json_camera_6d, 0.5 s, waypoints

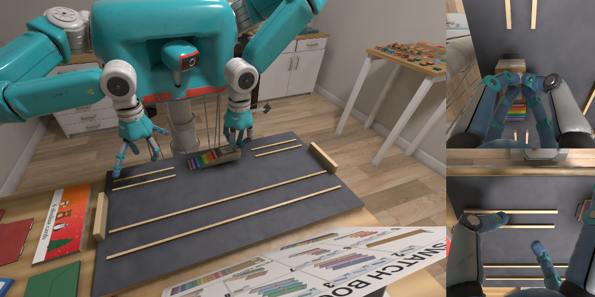R -218 16 585, 1 76 65, 89 29 -34, 45, tips 0 -29 123, 96 0 108, 0 29 123, -96 0 108. L 43 -15 649, 1 76 65, 89 29 -35, 10, tips 0 11 123, 11 0 124, 0 -13 123, -11 0 124. Base. Camera 495, -1 -76 -65
{"right": {"position": [-0.218, 0.016, 0.585], "rotation": [0.447, -0.586, 0.677, 0.895, 0.287, -0.343], "gripper": 0.045, "thumb": [0.000, -0.029, 0.123], "index": [0.096, 0.000, 0.108], "middle": [0.000, 0.029, 0.123], "ring": [-0.096, 0.000, 0.108]}, "left": {"position": [0.043, -0.015, 0.649], "rotation": [0.452, -0.583, 0.675, 0.892, 0.290, -0.347], "gripper": 0.010, "thumb": [0.000, 0.011, 0.123], "index": [0.011, 0.000, 0.124], "middle": [0.000, -0.013, 0.123], "ring": [-0.011, 0.000, 0.124]}, "base": [0.000, 0.000, 0.000]}

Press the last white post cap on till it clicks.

{"right": {"position": [-0.218, 0.016, 0.585], "rotation": [0.447, -0.585, 0.677, 0.895, 0.287, -0.343], "gripper": 0.046, "thumb": [0.000, -0.030, 0.123], "index": [0.096, 0.000, 0.109], "middle": [0.000, 0.030, 0.123], "ring": [-0.096, 0.000, 0.108]}, "left": {"position": [0.043, -0.015, 0.649], "rotation": [0.452, -0.583, 0.675, 0.892, 0.289, -0.347], "gripper": 0.002, "thumb": [0.000, 0.008, 0.123], "index": [0.008, 0.000, 0.123], "middle": [0.000, -0.008, 0.123], "ring": [-0.008, 0.000, 0.123]}, "base": [0.000, 0.000, 0.000]}
